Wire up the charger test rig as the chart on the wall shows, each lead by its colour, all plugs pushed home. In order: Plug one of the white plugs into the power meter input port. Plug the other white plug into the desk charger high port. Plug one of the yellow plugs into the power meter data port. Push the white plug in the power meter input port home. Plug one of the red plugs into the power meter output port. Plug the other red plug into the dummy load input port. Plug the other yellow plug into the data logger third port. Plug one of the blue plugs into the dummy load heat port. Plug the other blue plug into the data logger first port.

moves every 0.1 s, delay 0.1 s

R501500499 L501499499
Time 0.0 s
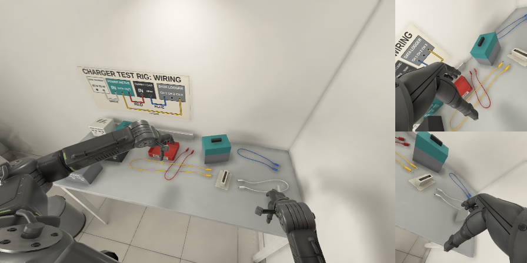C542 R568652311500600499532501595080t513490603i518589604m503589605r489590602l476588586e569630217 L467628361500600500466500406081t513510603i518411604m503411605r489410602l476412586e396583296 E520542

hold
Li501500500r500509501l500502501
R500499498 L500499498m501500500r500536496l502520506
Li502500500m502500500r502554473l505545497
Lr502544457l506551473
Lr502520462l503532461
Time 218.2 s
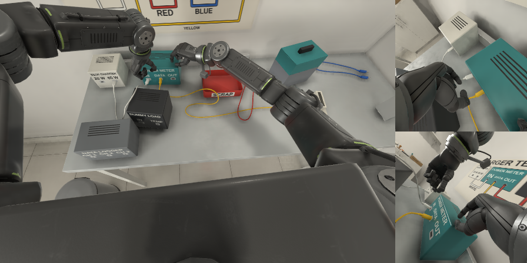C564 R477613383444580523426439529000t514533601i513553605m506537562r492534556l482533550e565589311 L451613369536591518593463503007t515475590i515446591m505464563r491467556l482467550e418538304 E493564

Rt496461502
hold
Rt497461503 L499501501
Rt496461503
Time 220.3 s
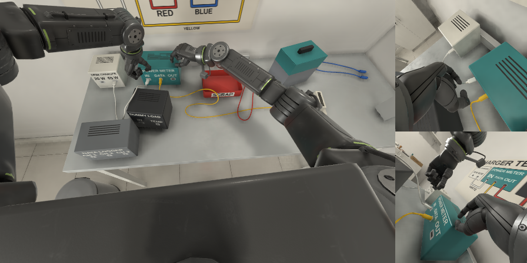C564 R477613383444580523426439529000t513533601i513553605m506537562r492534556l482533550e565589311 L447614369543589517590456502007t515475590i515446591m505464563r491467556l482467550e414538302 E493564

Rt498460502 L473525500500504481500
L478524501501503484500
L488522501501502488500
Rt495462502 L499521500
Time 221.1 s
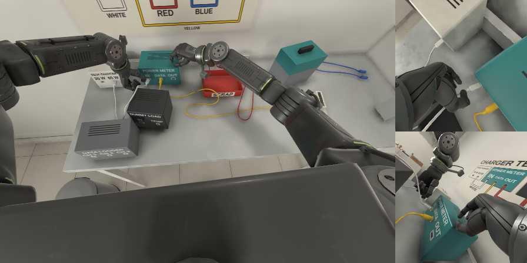C564 R477613383444580523426440529000t512532601i513553605m506537562r492534556l482533550e566589311 L441628369564575515576436498007t515475590i515446591m505464563r491467556l482467550e404550297 E493564

L502507501
hold
hold
Rt497461502
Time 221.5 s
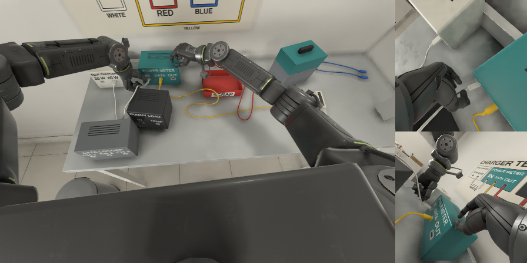C564 R477613383444580523426439529000t513533601i513553605m506537562r492534556l482533550e565589311 L442630369564575515577436498007t515475590i515446591m505464563r491467556l482467550e405551298 E493564

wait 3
Rt498461503
hold
L500501501
Rt497461502 L501502502
L502503502
L504504501
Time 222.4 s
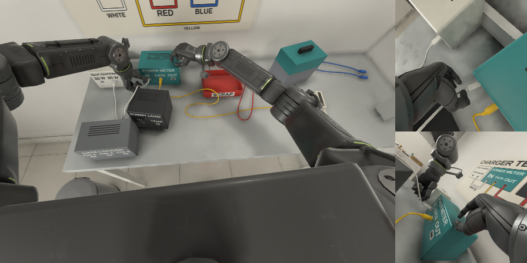C564 R477613383444580523426440529000t513533601i513553605m506537562r492534556l482533550e566589311 L442630369564575515577436498007t515475590i515446591m505464563r491467556l482467550e406551298 E493564

Rt498461503 L505505501
L506506501
L504506501
L503505501
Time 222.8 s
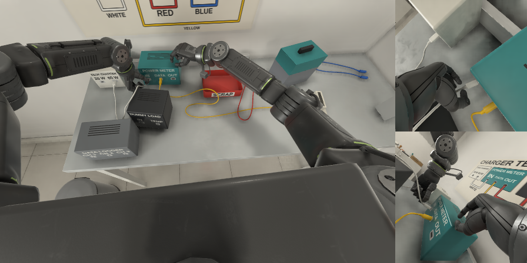C564 R477613383444580523426440529000t513533601i513553605m506537562r492534556l482533550e566589311 L444631369564575515577436498007t515475590i515446591m505464563r491467556l482467550e407552299 E493564

Rt497461502
hold
hold
Lt500496500i501504500
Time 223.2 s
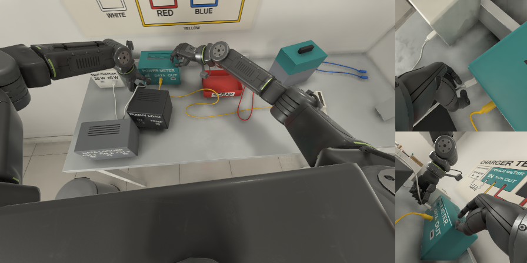C564 R477613383444580523426440529000t513533601i513553605m506537562r492534556l482533550e566589311 L445632369564575515577436498007t515475590i515446591m505464563r491467556l482467550e407553299 E493564

Rt498461503
Li501504500
Lt500498500i500504500
Rt497461502 Lt500498500
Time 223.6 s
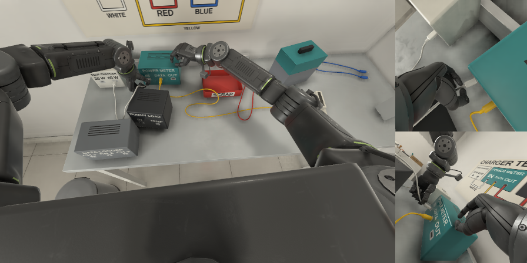C564 R477613383444580523426440529000t513533601i513553605m506537562r492534556l482533550e565589311 L445632369564575515577436498002t515471590i516450591m505464563r491467556l482467550e407553299 E493564

Lt500498500
Lt500500499i500502499
Rt498461503 Lt500495497i501507497m500500498r500499498l500500499
Rt497462503 Lt501490495i502511494m500500497r500500497l500500498
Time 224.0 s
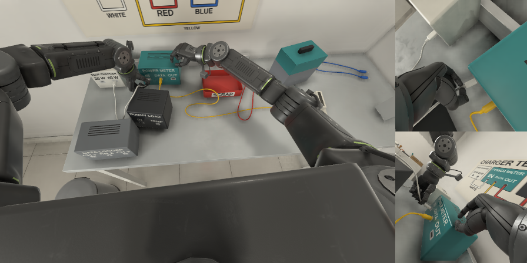C564 R477613383444580523426440529000t513533601i513553605m506537562r492534556l482533550e566589311 L445632369564575515577436498000t515469589i516454591m505464562r491466555l482467550e407553299 E493564

Rt498461503 Ll501500498
Li501508496m500500497r500500498l501500498
Rt498461502 Lt501493497i500507496r500500498l501500498
L500501503t500495498i498506497m500500497r500500498
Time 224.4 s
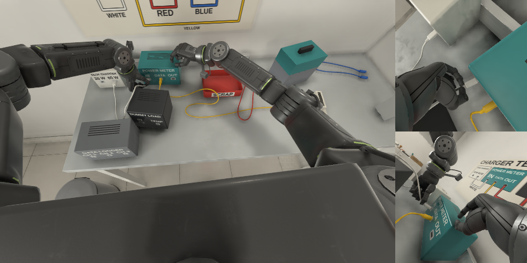C564 R477613383444580523426440529000t513533601i513553605m506537562r492534556l482533550e566589311 L444632369564576515577436498000t515468589i519455591m505464558r492466552l482467547e407553299 E493564

Lt500496499i498505498m500500497r500500498l500500498
L501501504t501497499i501503499r500500498
L502501504t501498499m500499498r500499498
Rt497462503 L503501505t501498499i500502499m500499500r500499499l500499499
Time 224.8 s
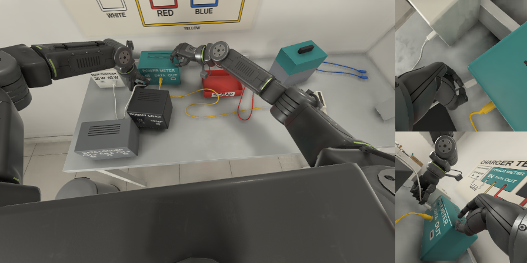C564 R477613383444580523426440529000t513533601i513553605m506537562r492534556l482533550e566589311 L445632369564576515577436498000t514469590i516455592m506463555r492466550l482467545e408553300 E493564

L504502505t501499500m500500501r500499500l500499500
L504503505m500500503r500500502l500500501
Ll500501502
Rt498461502 L501503504i500501500m500500503r500500502l500501502
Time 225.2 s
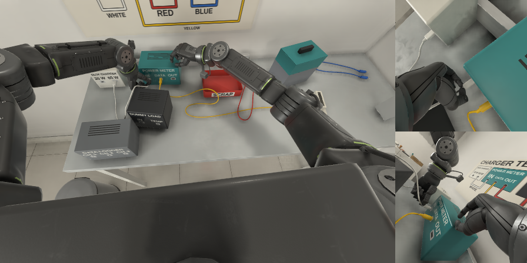C564 R477613383444580523426440529000t513533601i513553605m506537562r492534556l482533550e566589311 L446632370564576515577436498000t514469590i516455592m506463557r492466551l482466546e409553300 E493564

Lr500500502l501500502
Lt500499500m500500502
Lr500500502
Rt498462503 Lt501500500l500500501
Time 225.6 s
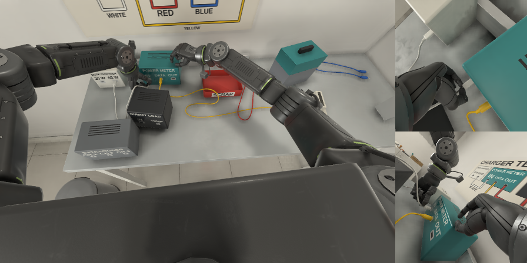C564 R477613383444580523426440529000t512532600i513553605m506537562r492534556l482533550e566589311 L446633371564576515577436498000t514469590i515454592m506463560r492466554l483467548e409554301 E493564

Lm500500501
hold
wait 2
L500501504
L500500506
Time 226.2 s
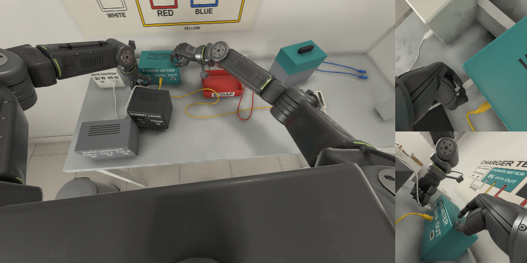C564 R477613383444580523426440529000t512533601i513553605m506537562r492534556l482533550e566589311 L446633371564576515577436498000t514469590i515454592m506463561r492466554l482467549e409554301 E493564

L500500507
L501500507
L501500506
hold
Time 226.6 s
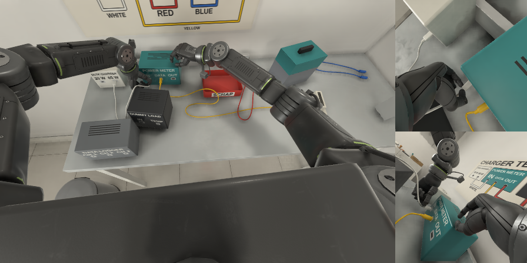C564 R477613383444580523426440529000t512533601i513553605m506537562r492534556l482533550e566589311 L446632372564576515577436498000t512472591i515454592m506463561r492466554l482467549e410554301 E493564

hold
hold
hold
hold
hold
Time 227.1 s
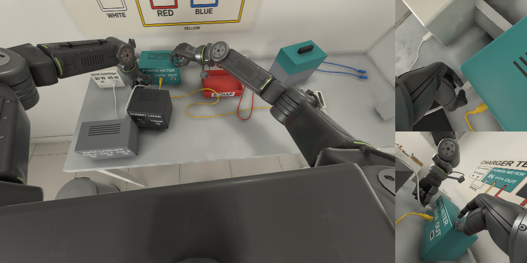C564 R477613383444580523426440529000t512533601i513553605m506537562r492534556l482533550e566589311 L446632372564575515577436498001t511472592i515453593m506463561r492466554l482467549e410554301 E493564

hold
hold
L500502504499500500500
hold
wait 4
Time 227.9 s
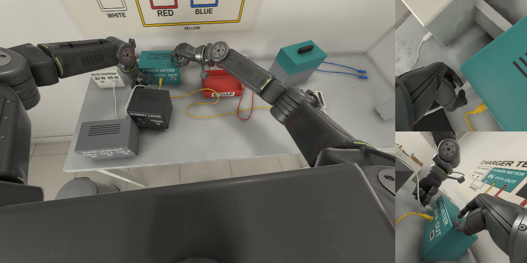C564 R477613383444580523426440529000t512533601i513553605m506537562r492534556l482533550e565589311 L446632372564576514577436498001t511472592i515453593m506463561r492466554l482467549e410554301 E493564

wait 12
L500502503
L500502502
L500502500
hold
L501501500500500501500
L501501500500500503500t502497499i500501499
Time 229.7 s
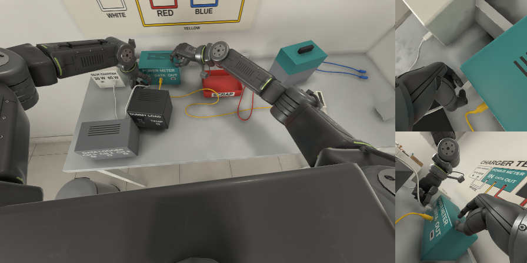C564 R477613383444580523426440529000t513533601i513553605m506537562r492534556l482533550e566589311 L446632371564576515577436498001t512472592i515454592m506463561r492466554l482467549e410554301 E493564

L501501501500500507500t500499500i500501500
L501501501499500510500t499501500i500499500
L501501501499500513500t499502500i500499500
L501501501499500513500t499501500
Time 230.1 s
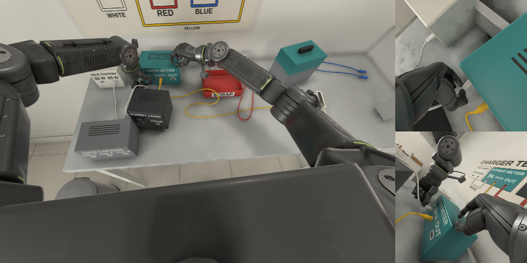C564 R477613383444580523426440529000t513533601i513553605m506537562r492534556l482533550e566589311 L446632371558580515581442498001t512472592i515453593m506463561r492466554l482467549e411552302 E493564

L500501501500500511500t500502500i500499500
L499501501500500507500t500499500
L499501501500500504500
Lt500499500
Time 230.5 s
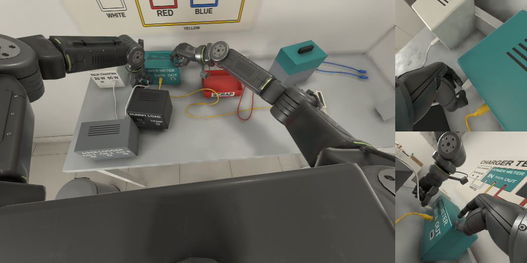C564 R477613383444580523426440529000t513533601i513553605m506537562r492534556l482533550e565589311 L446632371547587514588452498003t512473592i515452592m506463561r492466554l482467549e415550304 E493564

L499501501t501499500i499499500m500500501l500500501
Lt503496499i501504499m500500502r500500501
Lt503493499i501506499
hold
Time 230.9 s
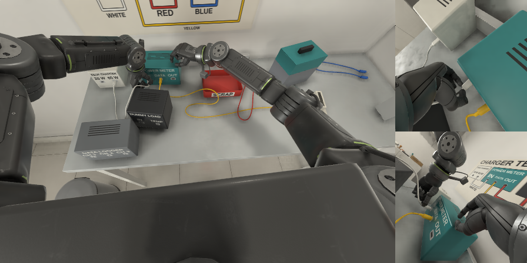C564 R477613383444580523426440529000t513533601i513553605m506537562r492534556l482533550e565589311 L446632371547587514588453498001t513471592i516453592m506463562r492466555l482467549e415550304 E493564

Lt502495497i501504497m500500499
Lt502495496i501505496m500500498r500500499l500500499
Lt502492495i501507495r500500498
Lt502491496i501508496m500500498l500500498
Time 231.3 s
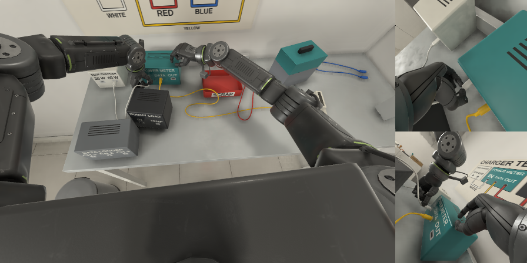C564 R477613383444580523426440529000t513533601i513553605m506537562r492534556l482533550e565589311 L446632371547587514588453498000t513471591i516453592m506463561r492466554l482467549e415550304 E493564

L499501501m500500498r500500498
L498501501t503490495i502509495m500500498
L497502502t503489495i502510495m500500497r500500498l500499498
L496502503t503489494i502510494r500500498
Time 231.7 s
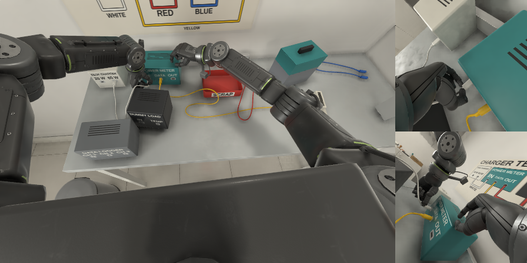C564 R477613383444580523426440529000t513533601i513553605m506537562r492534556l482533550e565589311 L445632371547587514588453498000t513470591i517454593m506463559r492466552l482467547e415550304 E493564

L497501505t503488493i501511493m500500498l501499498
L498501506m500500498r500499498
Lt504487493i503512493
L499500506i503512492
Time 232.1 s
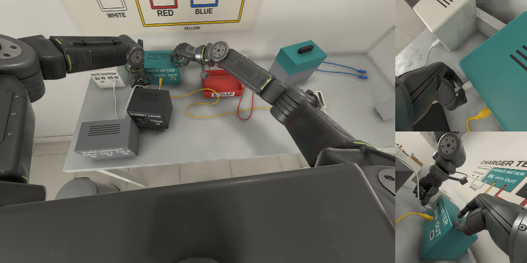C564 R477613383444580523426440529000t512533601i513553605m506537562r492534556l482533550e565589311 L445632371547587514588453498000t511469591i515454592m506463556r492465550l482465545e415551304 E493564

Lt505486492i503513492
Lt505485492i503513491m500500501
Lt505485491i503514490
Lt505484491
hold
